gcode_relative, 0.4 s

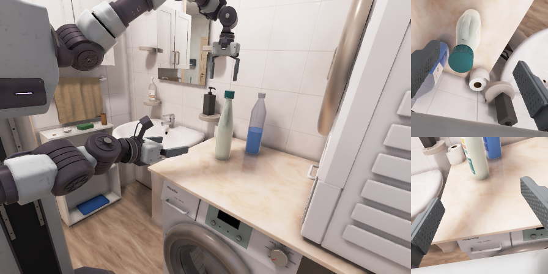R 337 331 1088, -2 98 -21, 100 2 0, 104. L 291 694 1291, 0 0 -100, -99 -16 0, 100. Camera 735 -65 1332, -52 77 -35, 81 58 7

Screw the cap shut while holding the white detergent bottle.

M2
